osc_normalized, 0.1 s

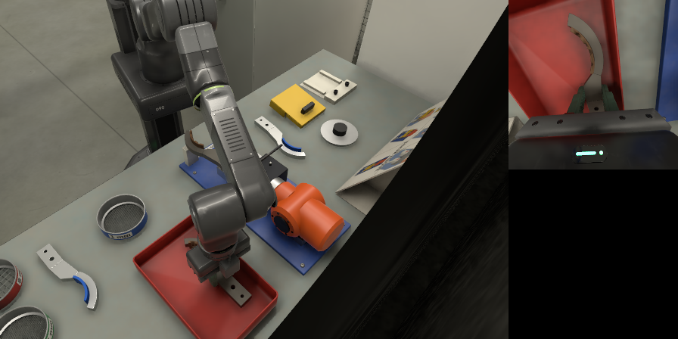R 755 -160 18, 0 0 -100, -12 99 0, 30. Base. Camera 1059 -277 723, -55 34 -76, 51 86 2

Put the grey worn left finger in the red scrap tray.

[0.000, 0.000, 0.000, 0.000, 0.000, 0.000, 0.24, 0.000, 0.000, 0.000]
